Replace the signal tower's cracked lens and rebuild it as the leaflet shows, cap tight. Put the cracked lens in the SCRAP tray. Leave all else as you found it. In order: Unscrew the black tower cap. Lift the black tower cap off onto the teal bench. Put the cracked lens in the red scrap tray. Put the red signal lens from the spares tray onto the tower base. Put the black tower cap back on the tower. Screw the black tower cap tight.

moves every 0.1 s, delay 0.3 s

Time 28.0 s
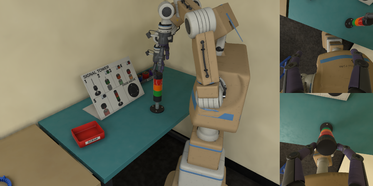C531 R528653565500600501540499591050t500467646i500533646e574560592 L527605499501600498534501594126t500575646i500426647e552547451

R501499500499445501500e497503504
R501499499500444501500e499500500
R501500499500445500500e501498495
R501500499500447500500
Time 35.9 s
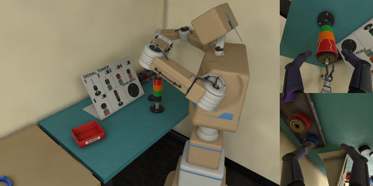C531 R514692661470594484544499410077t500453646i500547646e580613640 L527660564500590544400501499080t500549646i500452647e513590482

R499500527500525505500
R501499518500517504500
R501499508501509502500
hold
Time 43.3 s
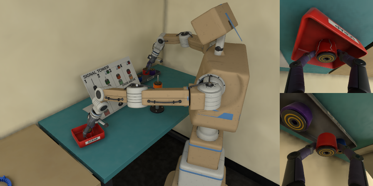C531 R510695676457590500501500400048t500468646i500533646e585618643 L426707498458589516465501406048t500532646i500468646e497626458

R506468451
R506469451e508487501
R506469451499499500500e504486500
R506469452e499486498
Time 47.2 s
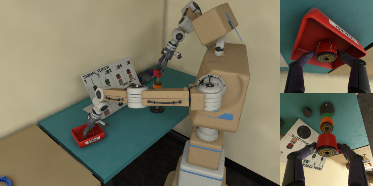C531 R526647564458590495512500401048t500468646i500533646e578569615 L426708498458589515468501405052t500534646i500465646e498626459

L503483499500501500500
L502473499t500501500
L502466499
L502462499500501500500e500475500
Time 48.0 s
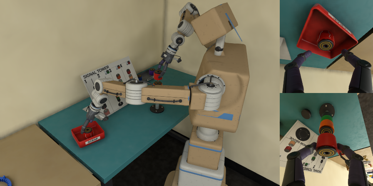C531 R526650563458590495512500401048t500468646i500533646e575570615 L426692498457589515468501405080t500549646i500452646e497614455

L503480499500501499500
L503489499500501500500
L503496499
hold
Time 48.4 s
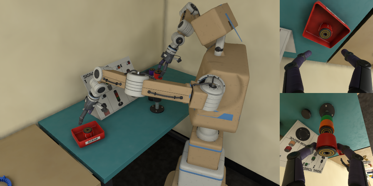C531 R526651563458590495512500401048t500468646i500533646e576570615 L426679498458590516466500406080t500549646i500452646e497607455

hold
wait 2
L502499500
hold
hold
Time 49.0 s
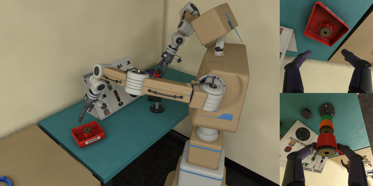C531 R526651563458590495512500401048t500468646i500533646e576570615 L426678498458590516465500406080t500549646i500452646e497607454

hold
R502505500
R502511500
R502516499
R501517499
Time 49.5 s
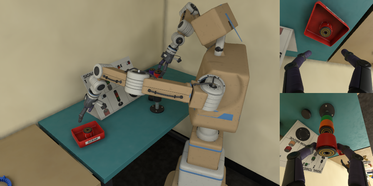C531 R526652563458590495512500401048t500468646i500533646e576571615 L426678498458590516465500406080t500549646i500452646e497607455

R502515499
R502512499
hold
R502501499
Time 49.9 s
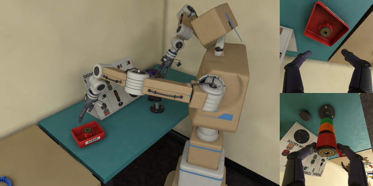C531 R526659563458591495512500401048t500468646i500533646e572574615 L426678498459590516465500406080t500549646i500452646e497607455

hold
hold
R501499500500499500500t500507499i500489498
R501499500500498500500t500501500i500500501
R502499500500497500500t500498500i500502500
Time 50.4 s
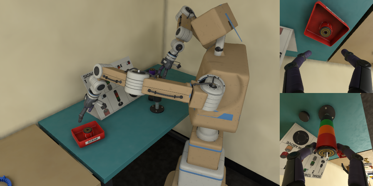C531 R526660563458590495512500401048t500468646i500532646e571575615 L426678498458590516465500406080t500549646i500452646e497607455

R502499500500497500500t500496500i500504500
Rt500490500i500510500
R501498500500498500500t500486500i500514500
R501490500t500490500i500510500
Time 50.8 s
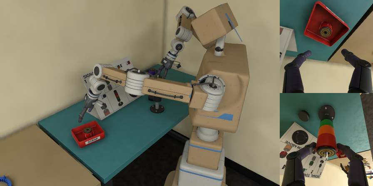C531 R527660563458590493516500401053t500465646i500535647e571576616 L426678498458590516465500406080t500549646i500452646e497607455

R501480501
R502468501 L503498500
R503461502e521483502
R500467510500495498500e522492511
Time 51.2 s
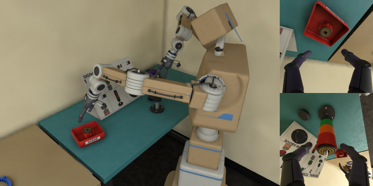C531 R526657563458590492518500402077t500453646i500546647e574575617 L426678498459590516465500406080t500549646i500452646e497607455

R496480521501488496500
R491494534502477495500
R489502543503468494500
R489508545504463493500
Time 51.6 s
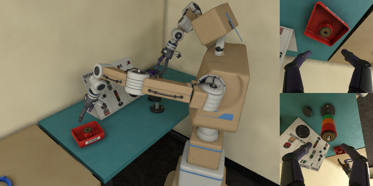C531 R526644568461592490525500403077t500453646i500547647e583572622 L426678498458590516465501406080t500549646i500452646e497607455

R489511541505461494500
R490519533506460495500e486505496
R493526524507461496500
R496533515508462498500
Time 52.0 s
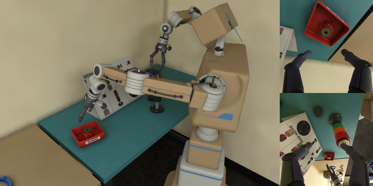C531 R522648585479595478569499427077t500453646i500547647e585580631 L426678498458590516465500406080t500549646i500452646e497607455

R498540508509461499500
R499545504509461499500
R500547502509461500500
R501549500509461501500
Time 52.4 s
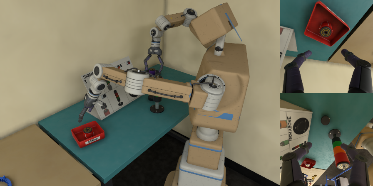C531 R521662593496598480597499475077t500453646i500547647e576582626 L426678498458590516465500406080t500549646i500452646e497607455

R501549500508461503500
R501546500507464503500e479524491
R501540500507468504500e484528496
R502530499505475504500e489523498
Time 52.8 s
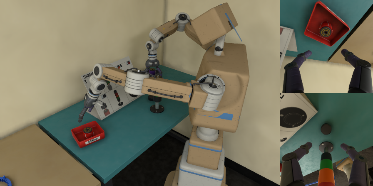C531 R521683595503600492595499531077t500453646i500547647e565589620 L426678498458590516465500406080t500549646i500452646e497607455

R503520499503482503500
R502509499501491502500
hold
hold
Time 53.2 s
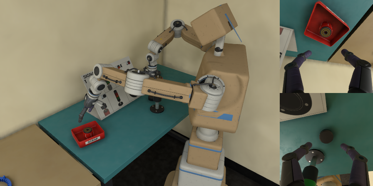C531 R522697596501600500577499564077t500453646i500547647e561597619 L426678498458590516465500406080t500549646i500452646e497607455

R501498500
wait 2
R501507500
R500516501e494517500
R500523501e493524500
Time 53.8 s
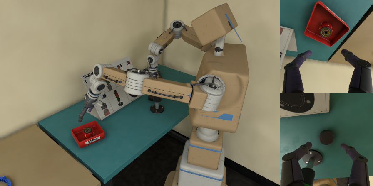C531 R522698596500600500575500566077t500453646i500547647e561598620 L426678498458590516465500406080t500549646i500452646e497607455

R500526501e493524499
R501524500e494520498
R501518500
R502510500
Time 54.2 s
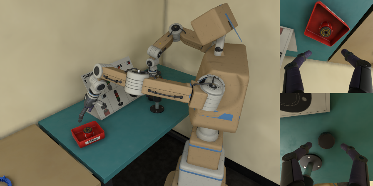C531 R521707596500600500575500566077t500453646i500547647e559606620 L426678498459590516465500406080t500549646i500452646e497607455

R501503500
hold
hold
R501499499501499500500t500507500i500494500
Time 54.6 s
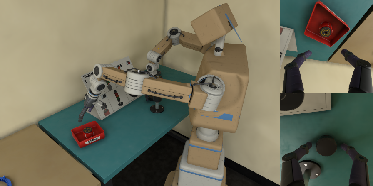C531 R521713596500600500575500566077t500453646i500547647e558609620 L426678498458590516465500406080t500549646i500452646e497607455

R501499499501498500500t500513500i500488500
R501499499500497500500
Rt500512500i500488500
R501498500500498500500t500501500i500498500
R501497500500498500500t500505499i500492498
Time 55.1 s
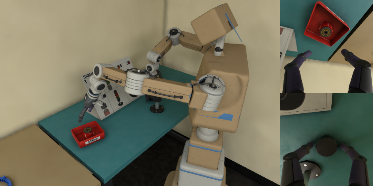C531 R521713596500600501574499567062t500461646i500540647e557609619 L426678498458590516465500406080t500549646i500452646e497607455

R502490500t500510498i500484497
R502481500t500515496i500478494
R501468499500499500500i500479495
R501459498500496500500t500516496i500478494
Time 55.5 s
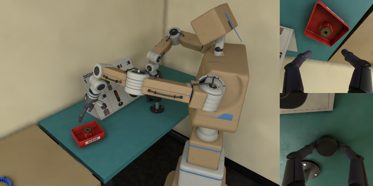C531 R521712596500600501572499570052t500466646i500535647e558608619 L426678498458590516465500406080t500549646i500452646e497607455

R501454498500486500500i500478495
R502450498500474500500
R501447498500465500500
R501447498500462499500
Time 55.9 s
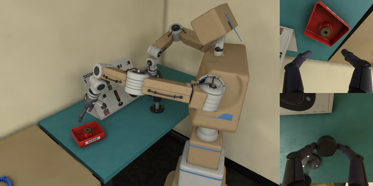C531 R521699596500600501569500573050t500467646i500534646e561598620 L426678498458590516465500406080t500549646i500452646e497607455

R501446497500460499500
R500447496500460499500
R501447496500460500500
R502448495500460500500
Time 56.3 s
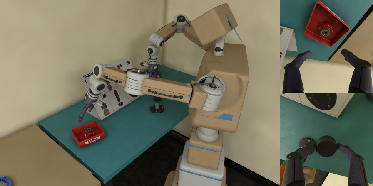C531 R521677596499600500525500597050t500467646i500534646e567583617 L426678498459590516465500406080t500549646i500452646e497607455

R503454490500460499500e510470476
R504460483500459499500
R506470475500459500500
R508479466500459500500e506482473
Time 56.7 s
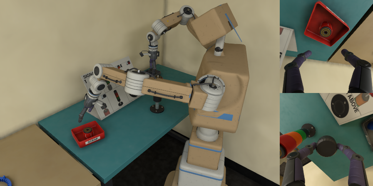C531 R520656595499600500468500595050t500467646i500534646e573570610 L426678498459590516465500406080t500549646i500452646e497607455

R510488458500460500500e510478463
R511494453500461500500e514475454
R512497456500465500500e514479453
R511499466499472499500e511486461
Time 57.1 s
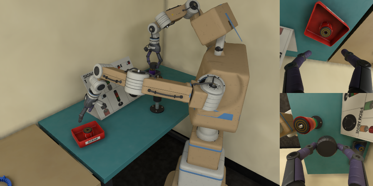C531 R521645583499600500421499561050t500467646i500534646e577560599 L426678498459590516465500406080t500549646i500452646e497607455

R507505478499482499500e503495475
R503510490499491500500e496501490
R501508497e495503499
Re497502501
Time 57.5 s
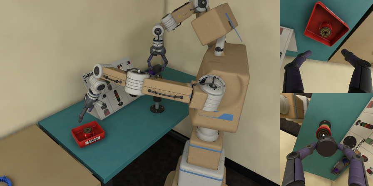C531 R525644567500600500402500518050t500467646i500534646e583553582 L426678498459590516465501406080t500549646i500452646e497607455

R502499500
R502499500499500500500
R502500500
R503504500
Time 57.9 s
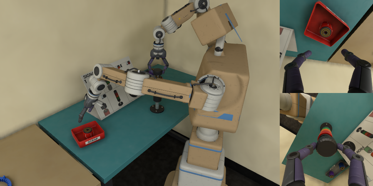C531 R525647565500600500401500514050t500467646i500534646e582554581 L426678498459590516465500406080t500549646i500452646e497607455

R504509500
R504510500
R503510501
R502508501e492505504
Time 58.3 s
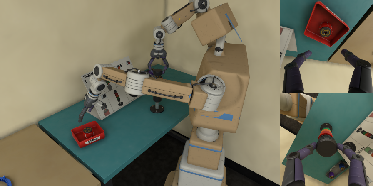C531 R525648565500600499401500513050t500467646i500534646e581554582 L426678498459590516465501406080t500549646i500452646e497607455

R501507501e492505504
Re494503502
hold
hold
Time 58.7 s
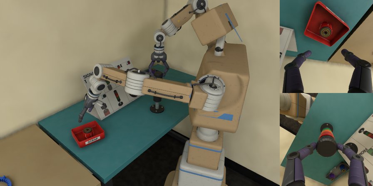C531 R526653565500600499401500514050t500467646i500534646e579556583 L426678498459590516465500406080t500549646i500452646e497607455

hold
R501500500500522500500e492507513
R501500500500544500500e487512522
R502500500500555500500e486513521
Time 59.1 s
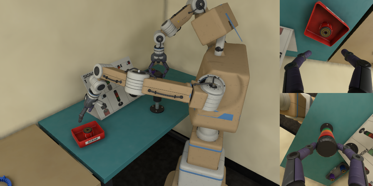C531 R526653565500600499401500514050t500467646i500534646e579555583 L426678498458590516465500406080t500549646i500452646e497607455

R502500500500556500500e486514518
R502500500501556500500e488513514
R503500500500555500500e490510510
R503500500500557500500
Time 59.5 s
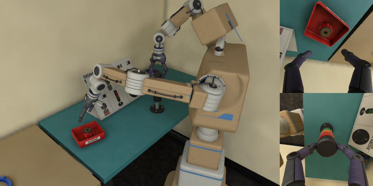C531 R526653565499600499433500574050t500468646i500534646e575560592 L426678498459590516465500406080t500549646i500452646e497607455

R503500500500556500500
R503500500500556500500
R503500499500555500500
R503500499500556499500
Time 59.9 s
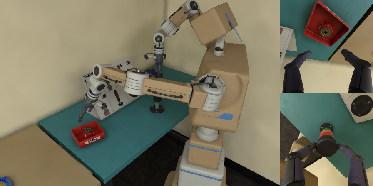C531 R527653565499600500506500600050t500468645i500534646e572563596 L426678498459590516465500406080t500549646i500452646e497607455

R503500499500556499500
R503500499500555500500e494508503
R503500498500555500500e494507503
R503500498500555500500e494506501
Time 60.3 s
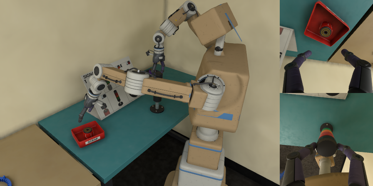C531 R528653564500600501576500565050t500468645i500534646e569566599 L426678498458590516465500406080t500549646i500452646e497607455

R503500498500555500500e494506501
R503500498499556500500e494507502
R502500498499557500500
R502500497499556499500
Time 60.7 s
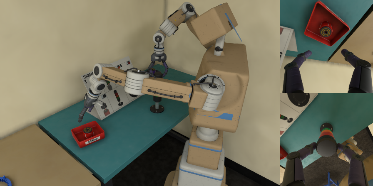C531 R527654563500600501600500492050t500467646i500534646e568568600 L426678498458590516465500406080t500549646i500452646e497607455

R502500497500555499500e497503498
R502500497500555500500e498501497
R501500497500555500500e499499497
R501500498500555500500e498501499
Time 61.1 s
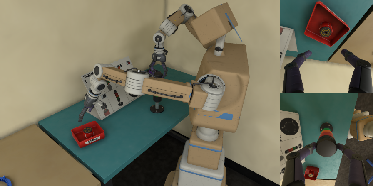C531 R526654563501600500563499422050t500467646i500533646e566570601 L426678498458590516465500406080t500549646i500452646e497607455

R501500498500556500500e497503499
R501500498500556500500e497503500
R501500499499556500500e499500498
R501500499499555500500e498502500
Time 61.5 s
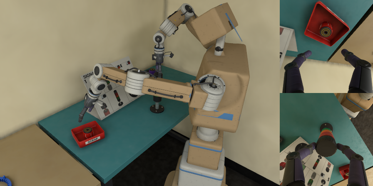C531 R525654563501600500479500402050t500467646i500533646e566570601 L426678498458590516465500406080t500549646i500452646e497607455

R501500499500555500500e498502499
R501500499500556500500e498502499
R501500499500554500500e497504500
R501500500500547500500e495506502
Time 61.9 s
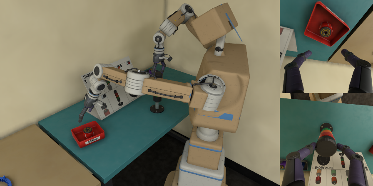C531 R525654564500600499421500438050t500467646i500533646e566570601 L426678498458590516465500406080t500549646i500452646e497607455

R502500500500538500500e495506502
R502500499500532500500e490513505
R502500499500522500500e485523508
R502500500500511500500e488519506
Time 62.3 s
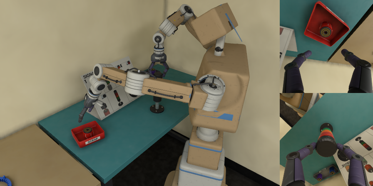C531 R525654565500600499400500501050t500467646i500533646e565571602 L426678498458590516465500406080t500549646i500452646e497607455

hold
hold
hold
R502500500500498500500t500508499i500489498
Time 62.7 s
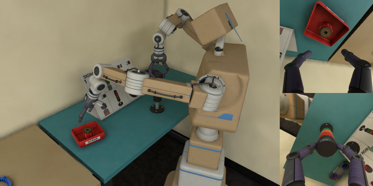C531 R526654565500600499402500521050t500467646i500533646e562577604 L426678498459590516465500406080t500549646i500452646e497607455

R502500500500497500500t500499500i500499500e501498498
R502500500500496500500t500498500i500502500e502495498
R502500500500492500500t500496500i500504500e503493497
R502500500500475500500t500490500i500509500e505492496
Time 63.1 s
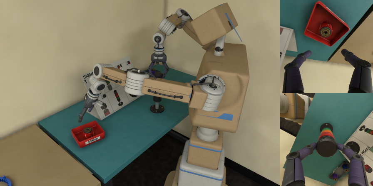C531 R526654565500600499402500519051t500467646i500534646e562577604 L426678498459590516465500406080t500549646i500452646e497607455

R502499500499457500500t500490500i500509500e506492496
R502498501499448500500t500493500i500506500
R501497501500446500500t500498500i500502500
R501498501500445500500
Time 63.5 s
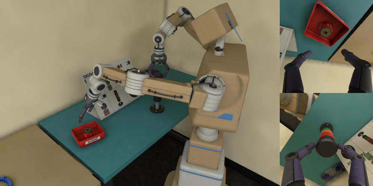C531 R525654565500600499401500485067t500458646i500542647e564573602 L426678498459590516465500406080t500549646i500452646e497607455

R502498500500446500500e504493495
R502499500500445500500e505492495
R502499500500445500500e504492494
R501498500499445500500e504494495
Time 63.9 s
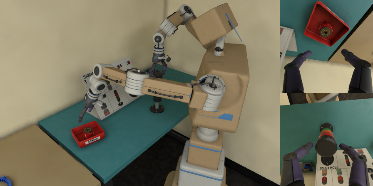C531 R525654564501600499440500420071t500456646i500544646e566570601 L426678498459590516465500406080t500549646i500452646e497607455

R501498500499445500500e504494495
R501498500500446501500
R502499500500446501500
R502499500500445500500
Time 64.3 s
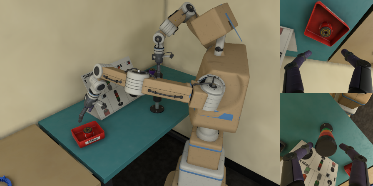C531 R526653563501600500516499401071t500456646i500544646e569567599 L426678498459590516465500406080t500549646i500452646e497607455

R502499501500446500500
R502498501500445500500e505492492
R502497501500445500500e506492491
R501498500500446500500e505493491
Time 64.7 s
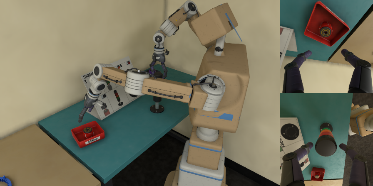C531 R527653563501600500581499441071t500456646i500544646e571565597 L426678498458590516465500406080t500549646i500452646e497607455

R501499500500445500500
R501498500500446501500
R502498500499447501500
R501498500499447500500e500500498
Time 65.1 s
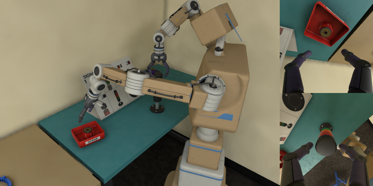C531 R528653563501600501599499517071t500456646i500544646e573561594 L426678498458590516465500406080t500549646i500452646e497607455

R501498501500445500500e498501499
R501499501500445500500e497502500
R502499501500449500500e498502501
R502499500500468500500
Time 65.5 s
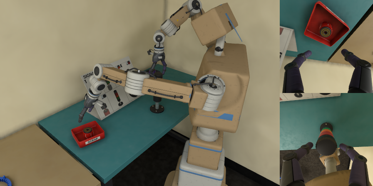C531 R528653565500600501558500581071t500456646i500544646e574560593 L426678498459590516465500406080t500549646i500452646e497607455

hold
hold
hold
R502499500500501500500t500512500i500488500
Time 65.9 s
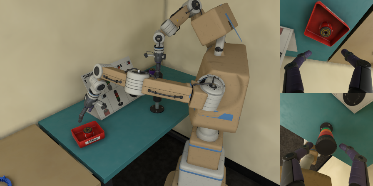C531 R528653565500600501514499599071t500456646i500544646e574560593 L426678498459590516465500406080t500549646i500452646e497607455

R502499500500503500500
R502498500500504500500t500512500i500488500
R502498500500508500500t500501500i500499500
R501499501500525500500t500505499i500492498
R501499501500543500500t500510497i500484496
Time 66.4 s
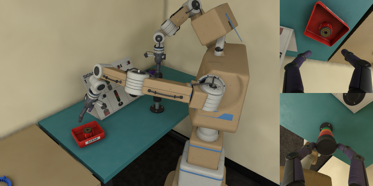C531 R528653565500600501517499599053t500465646i500535647e574560593 L426678498459590516465500406080t500549646i500452646e497607455

R501499500499552500500t500514497i500480495
R501499500500554501500
R501499500500555500500t500516497i500479495
R501499500500555500500e494506505
